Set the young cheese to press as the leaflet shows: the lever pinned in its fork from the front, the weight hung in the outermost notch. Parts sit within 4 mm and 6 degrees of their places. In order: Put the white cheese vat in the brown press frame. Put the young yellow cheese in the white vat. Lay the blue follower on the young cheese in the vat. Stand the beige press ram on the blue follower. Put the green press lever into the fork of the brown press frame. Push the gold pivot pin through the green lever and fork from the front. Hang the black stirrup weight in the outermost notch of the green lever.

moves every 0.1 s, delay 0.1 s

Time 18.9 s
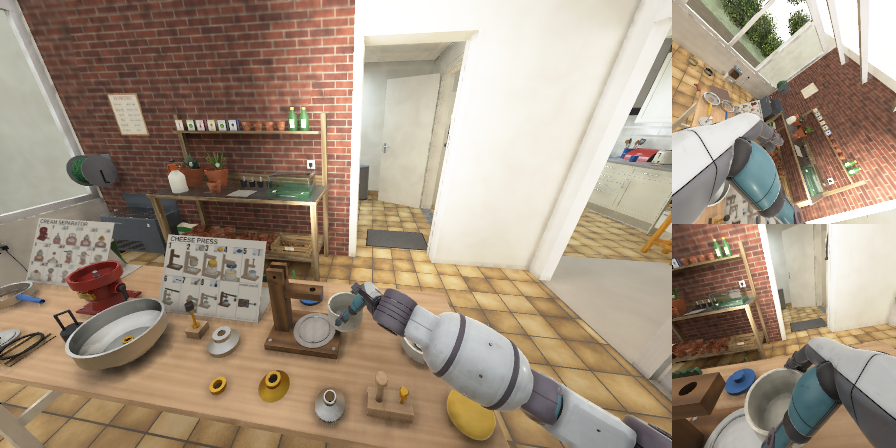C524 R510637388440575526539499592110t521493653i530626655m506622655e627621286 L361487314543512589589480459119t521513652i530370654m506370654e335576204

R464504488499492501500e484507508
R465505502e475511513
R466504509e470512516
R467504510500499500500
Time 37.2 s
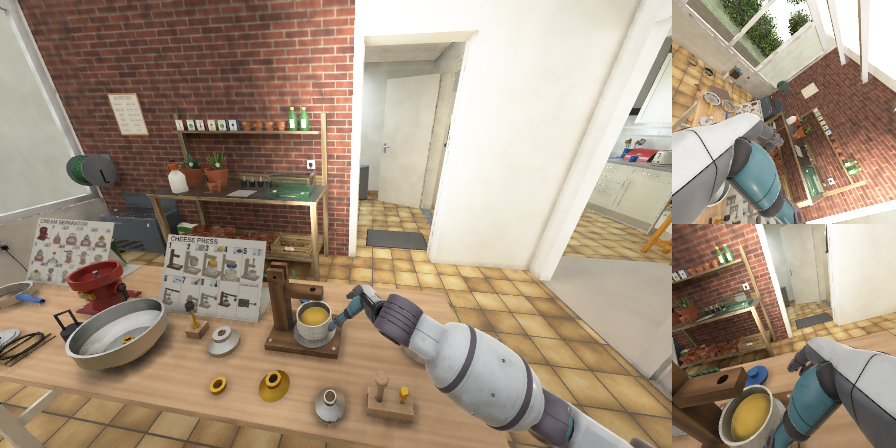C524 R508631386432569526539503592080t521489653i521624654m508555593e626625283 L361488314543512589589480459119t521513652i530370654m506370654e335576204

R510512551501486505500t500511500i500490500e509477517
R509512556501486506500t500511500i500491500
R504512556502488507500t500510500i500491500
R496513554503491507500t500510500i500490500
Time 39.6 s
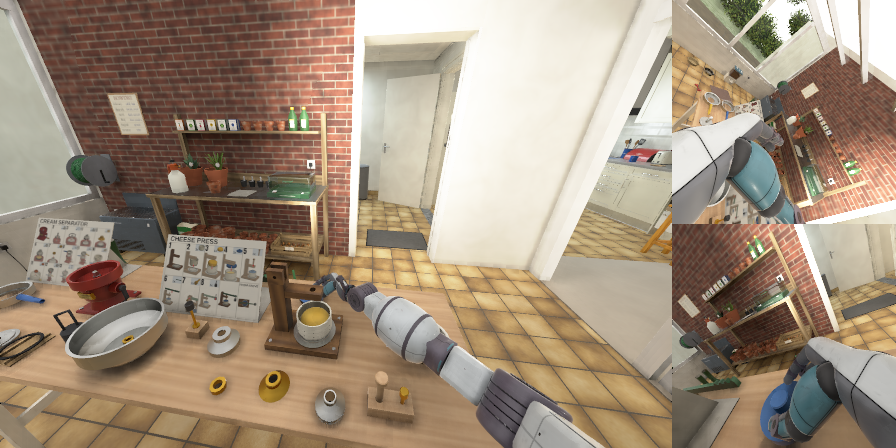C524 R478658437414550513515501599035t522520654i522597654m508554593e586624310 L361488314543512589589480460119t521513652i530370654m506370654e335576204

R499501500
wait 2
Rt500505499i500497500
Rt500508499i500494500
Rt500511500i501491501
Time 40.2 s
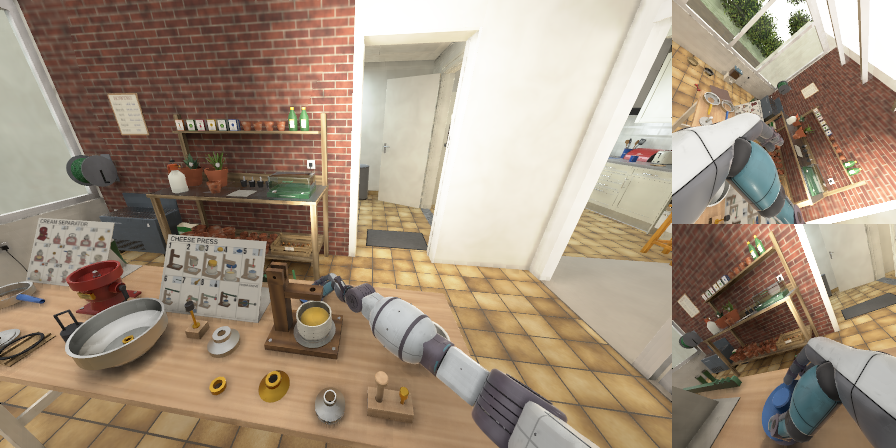C524 R478659437414550513515501599032t522522653i522595654m508554593e585625309 L361488314543512589589480459119t521513652i530370654m506370654e335576204

Rt500510500i501489500
Rt500509500i501489500
Ri501488500
Rt500501499i500496499
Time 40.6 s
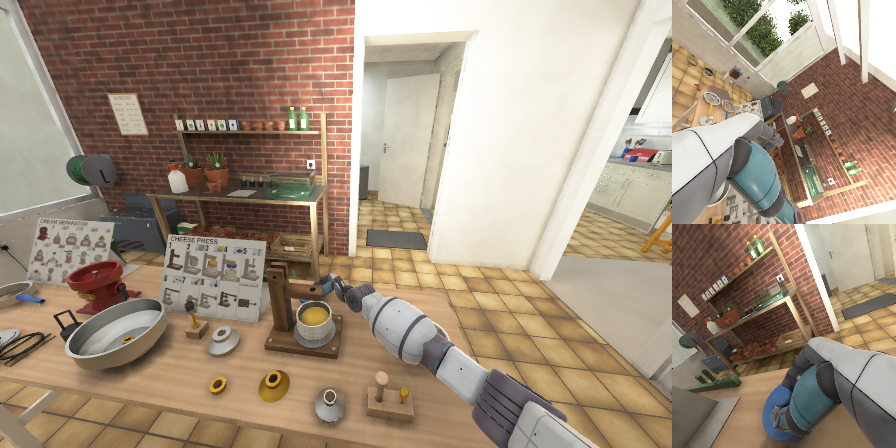C524 R478659437414550513515501599017t522532653i523585655m508554593e585625309 L361488314543512589589480459119t521513652i530370654m506370654e335576204

Rt501510497i502488496m500500497
Rt502520494i503481493m500499496
Rt502523494i503480494
Rt502523494i503479494m500500496
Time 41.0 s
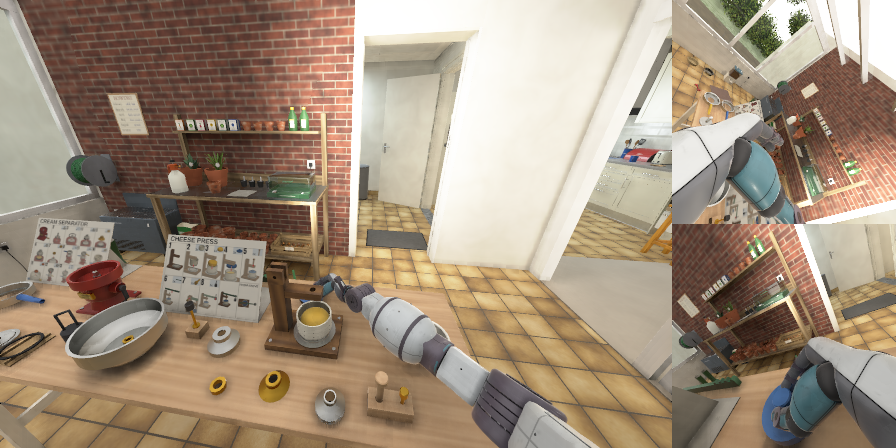C524 R478659437414550513515501599016t522532653i523583654m508554590e585625309 L361488314543512589589480459119t521513652i530370654m506370654e335576204

Rm500500496
Rm500500496
Rm500500496
hold
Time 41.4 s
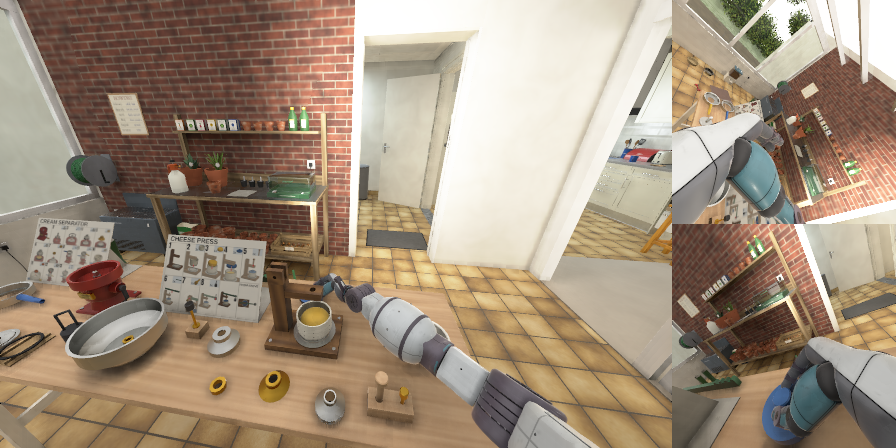C524 R478659437414550513515501599015t522533653i523583654m509554586e585625309 L361488314543512589589480459119t521513652i530370654m506370654e335576204

R500498500m500500496
R502489499
R506480497501501500500m500500496
R521477489501503500500e524504487
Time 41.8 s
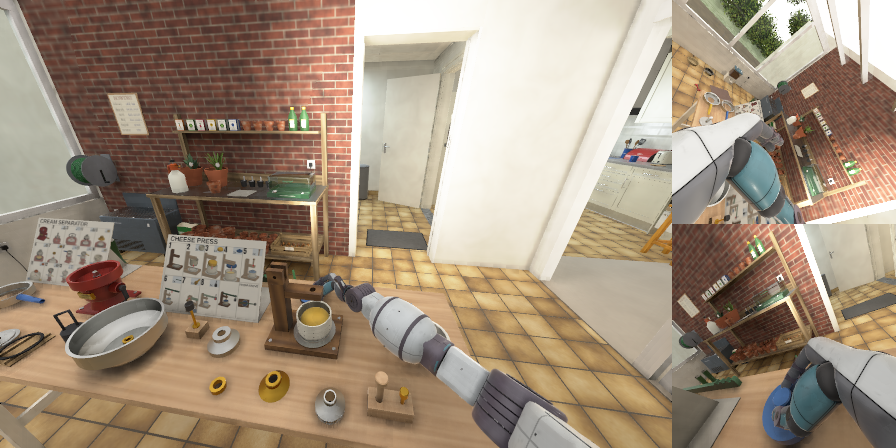C524 R479656437414550513516500599015t521533653i523583654m509554581e587625309 L361488314543512589589479459119t521513652i530370654m506370654e335576204

R537482479500505500500m500501498
R548486472499507500500
R548489467499507501500
R545491463500508501500
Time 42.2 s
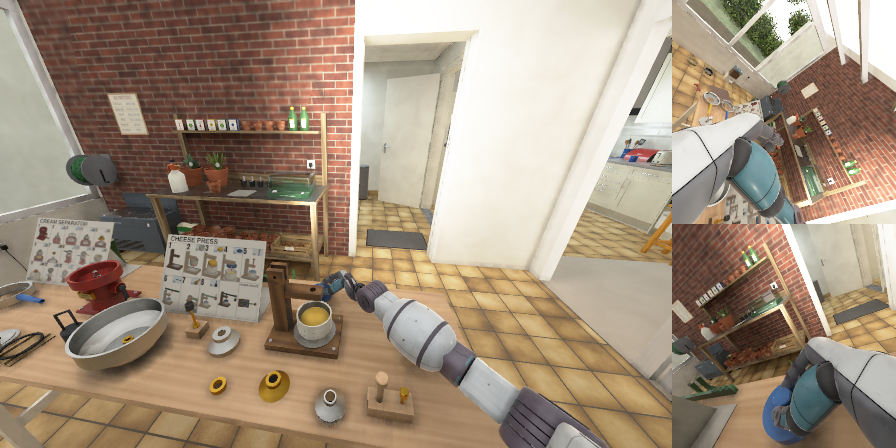C524 R493649429416551520523501597016t521533653i523583654m509555579e601631296 L361488314543512589589480459119t521513652i530370654m506370654e335576204

R543492460500509501500
R539493456500510500500
R537493454500511500500e522521447
R533494451500512500500e516522445
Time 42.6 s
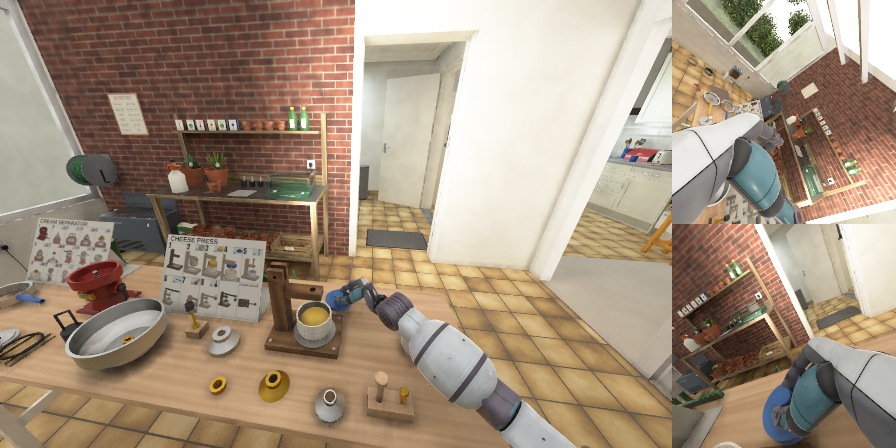C524 R511646413419550531536500593016t521533653i523583654m509555579e612640275 L361488314544511589589480459119t521513652i530370654m506370654e335576204

R529495449499513501500e509523442
R523495446499514501500e499526440
R517493443500514500500e490527440
R506490442500515500500e477529442
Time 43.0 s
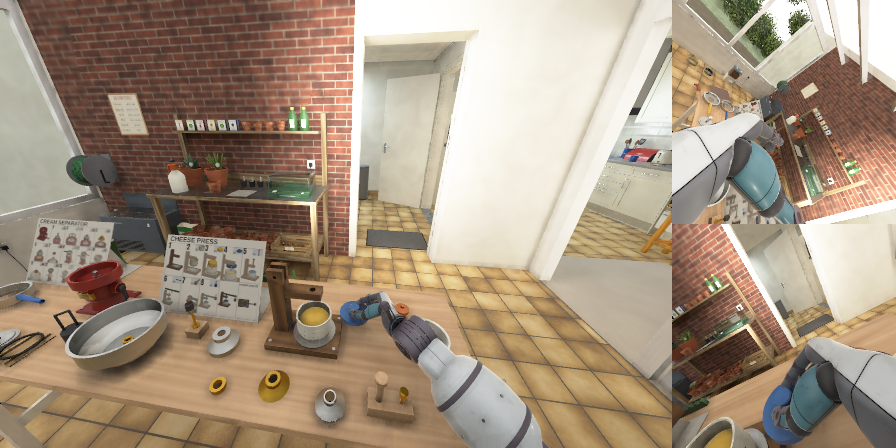C524 R522643393426550545553501585016t521533653i523583654m509555579e613650252 L361488314543512589589480459119t521513652i530370654m506370654e335576204

R495485444500516500500e463529449
R478480452500516500500e448529464
R464477463499514500500e437527482
R453475480499510500500e433522503
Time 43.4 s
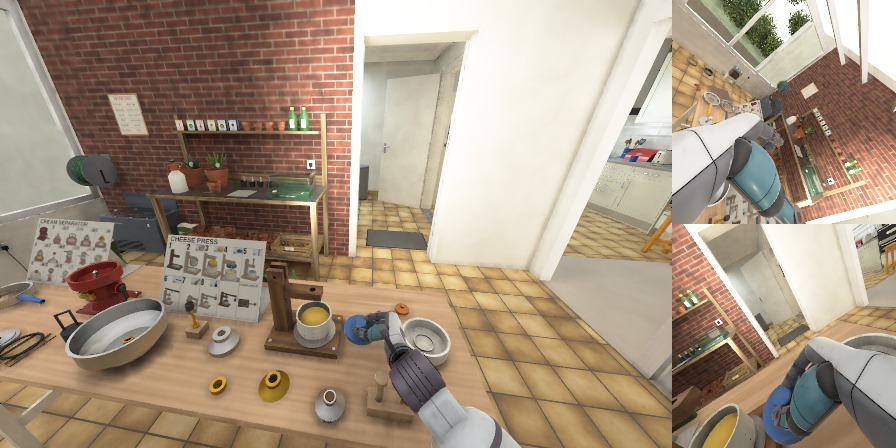C524 R519637373437550560570501572016t521533653i523583654m509555579e594661237 L361488314543512589589480459119t521513652i530370654m506370654e335576204

R450476495500506500500e436515518
R454485511500503500500e448508527
R461493521e470499536
R469500527e489492541
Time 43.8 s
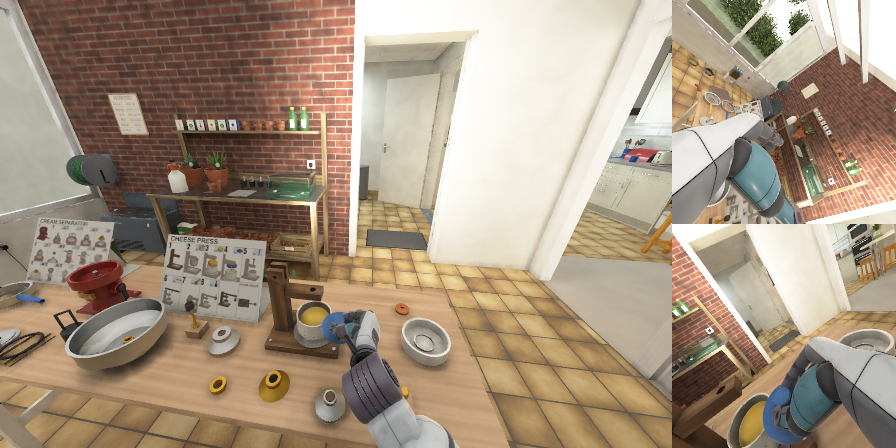C524 R502629372443550565576501565016t521533653i523583654m509555579e575664246 L361488314543512589589479460119t521513652i530370654m506370654e335576204

R474503528500500500500e491492536
R476504527e489493532
R476503526t504522494m500501500e495490535
R478502524e497489532
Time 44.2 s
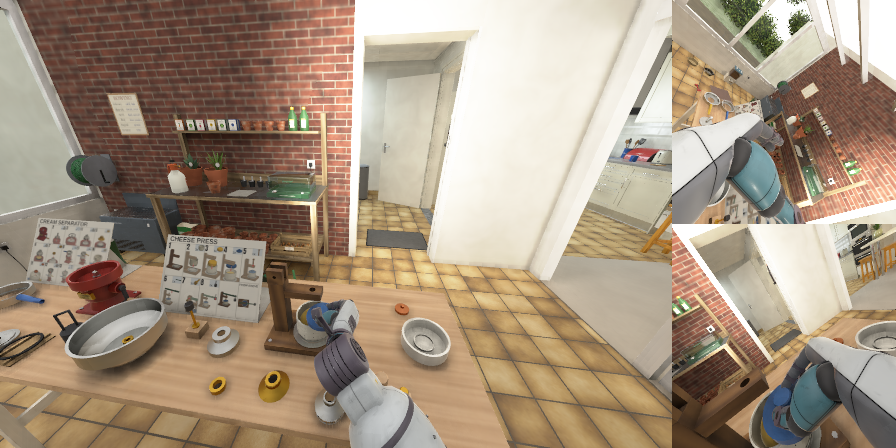C524 R491630383443550565576502565016t521533653i523583654m509555579e571661260 L361488314543512589589480460119t521513652i530370654m506370654e335576204

R483503520e493492523
R490502511
hold
hold
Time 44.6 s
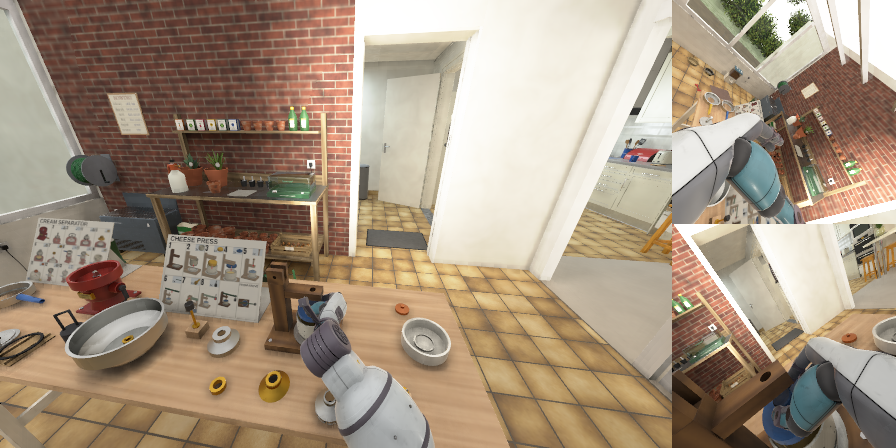C524 R485631390443550565576502565016t521533653i523583654m509556579e569659266 L361488314543512589589479460119t521513652i530370654m506370654e335576204

hold
R500500500
R500502500
R501506500499500501500
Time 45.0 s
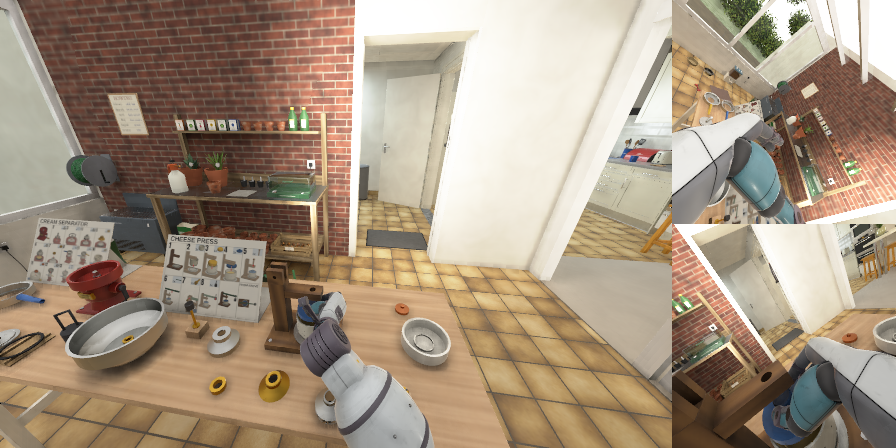C524 R485631390443550565576502565016t521533653i523583654m509556579e569659266 L361487314543512589589480459119t521513652i530370654m506370654e335576204

R502508499499500502500
R501508499
R500508500
R500508500
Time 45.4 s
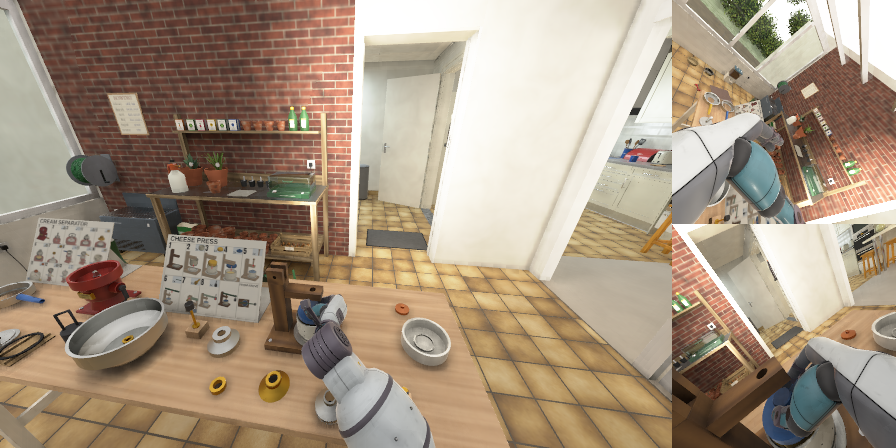C524 R485634390442549565576504565016t521533653i523583654m509556579e569660264 L361488314543512589589480459119t521513652i530370654m506370654e335576204

R500508500
R500507500
R500506500
hold
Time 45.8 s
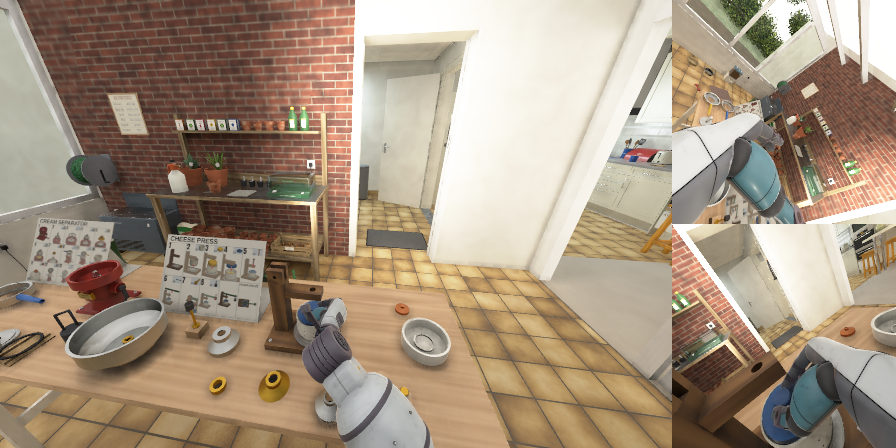C524 R485637390442549565576503565016t521533653i523583654m509556579e570660263 L361488314543512589589480459119t521513652i530370654m506370654e335576204

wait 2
Rt503517496i502484496
Rt501506499i501495499
Rt500499500i500501500
hold
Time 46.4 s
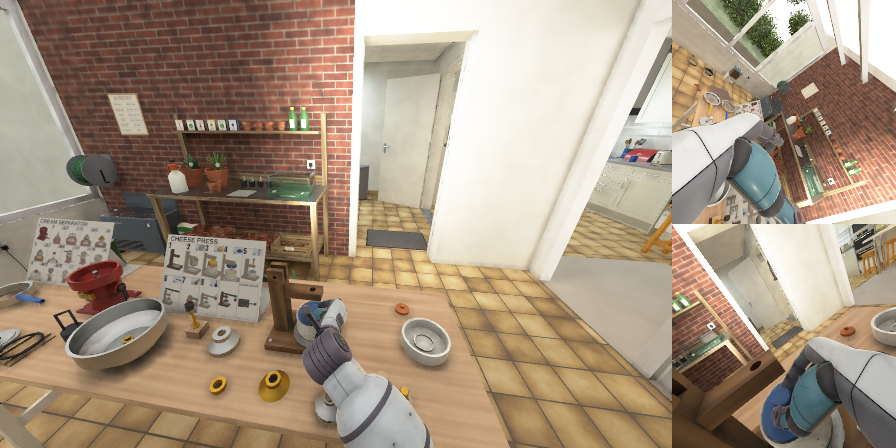C524 R485637390442549565576503565019t522531653i523585655m509556579e570660263 L361488314543512589589480459119t521513652i530370654m506370654e335576204

Rt500499500i500501500
hold
Rt500498500i500503500
Rt500493500i499507500m500499504
Rt499488500i498510500m500500507
Rt500491500m500500507
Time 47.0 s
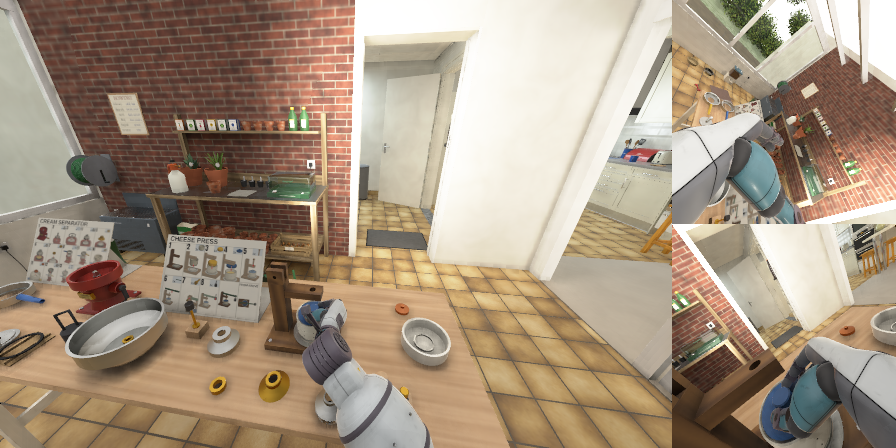C524 R485638390442549565576503565025t522527653i522590655m509555581e570660262 L361488314543512589589480459119t521513652i530370654m506370654e335576204

Rt500496500i499504500m500500508
Ri500501500m500499506
Rm500499506
hold
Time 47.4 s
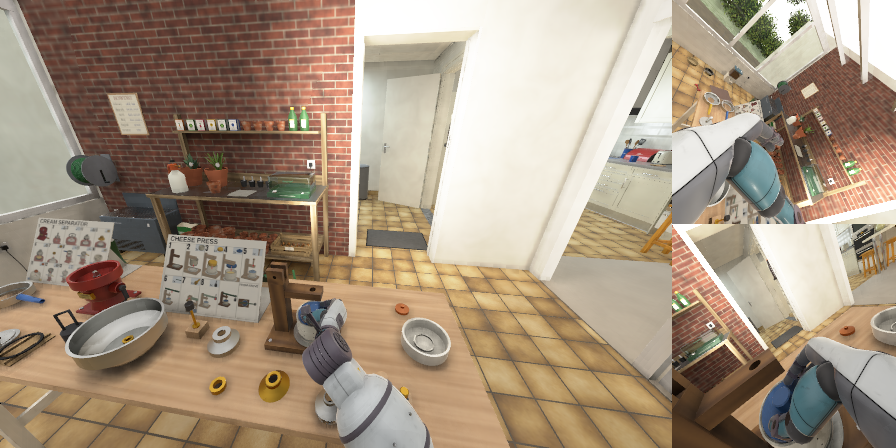C524 R485638390442549565576503565034t521521653i521595655m509555590e570660262 L361488314543512589589480459119t521513652i530370654m506370654e335576204

hold
R507494492e509499498
R515489484e516500493
R523486475e522501486
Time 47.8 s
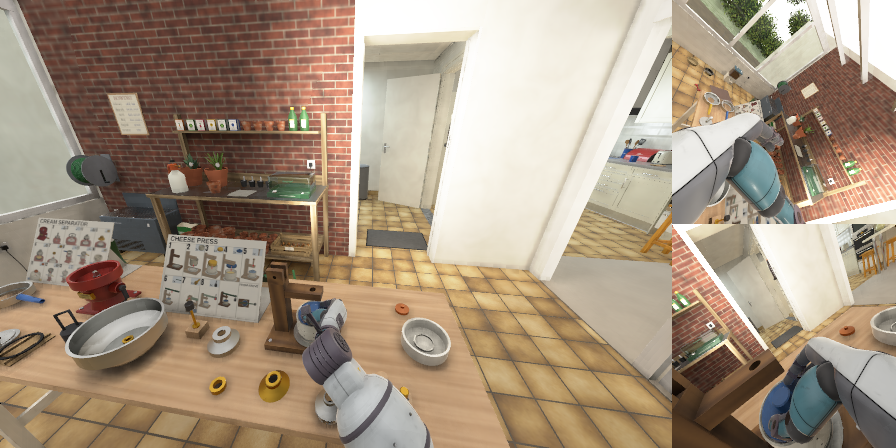C524 R487636388442549565576503565034t521521653i521595655m509554593e573660261 L361488314543512589589479459119t521513652i530370654m506370654e335576204

R528487470e527502481
R531489469499495498500
R532491473498490495500
R527493482498486493500
